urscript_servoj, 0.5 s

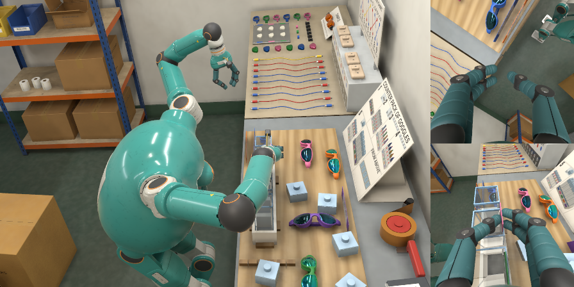R joints 130 69 -93 130 105 -18 89, 396 64 198, 10 84 -54, 100 -9 4, 0, tips 0 -9 145, 12 7 147, -12 7 147. L joints 126 139 -58 130 -53 112 -122, 228 422 269, 18 0 -98, -85 -50 -16, 16, tips 0 17 145, 12 -16 146, -12 -16 147. Torso joints 408. Base. Camera 421 -1213 1220, -13 79 -60, 99 9 -11
servoj([2.2742, 1.2115, -1.6265, 2.2647, 1.8398, -0.3218, 1.5515]) # right
rq_move(255) # right
set_thumb([0.000, -0.009, 0.145]) # right
set_index([0.012, 0.007, 0.147]) # right
set_middle([-0.012, 0.007, 0.147]) # right
servoj([2.2008, 2.4318, -1.0049, 2.2682, -0.9222, 1.9469, -2.1251]) # left
rq_move(222) # left
set_thumb([0.000, 0.017, 0.145]) # left
set_index([0.012, -0.016, 0.146]) # left
set_middle([-0.012, -0.016, 0.147]) # left
set_torso([0.408])
set_base([0.000, 0.000, 0.0000])

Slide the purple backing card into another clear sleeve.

rq_move(221) # right
set_thumb([0.000, -0.018, 0.145]) # right
set_index([0.012, 0.016, 0.146]) # right
set_middle([-0.012, 0.016, 0.146]) # right
rq_move(223) # left
set_middle([-0.012, -0.016, 0.146]) # left
set_base([0.000, 0.000, -0.0002])
